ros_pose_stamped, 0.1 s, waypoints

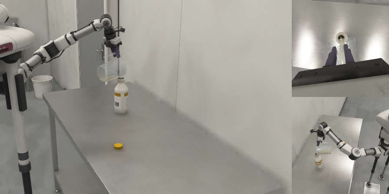R 780 -373 380, 30 -16 -94, -45 -90 1, 22. Camera -1137 -1161 899, 89 28 -35, 31 -95 3
pose: {position: {x: 0.7802, y: -0.3732, z: 0.3803}, orientation: {x: 0.959, y: -0.225, z: 0.167, w: 0.043}}
gripper: {position: 0.0218}

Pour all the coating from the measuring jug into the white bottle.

pose: {position: {x: 0.7814, y: -0.3737, z: 0.3813}, orientation: {x: 0.959, y: -0.224, z: 0.166, w: 0.043}}
gripper: {position: 0.0001}
